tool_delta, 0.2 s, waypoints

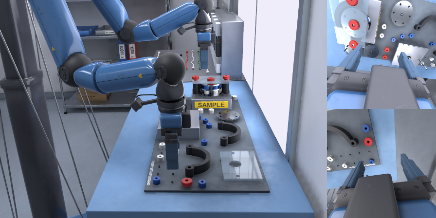R 4 429 776, 0 100 0, -6 0 -100, 94. L 145 338 1347, 0 100 0, -7 0 -100, 94. Base. Camera 560, -2 37 93, 100 5 0

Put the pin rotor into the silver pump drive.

R500500500 L472468528500500500500 B500500500
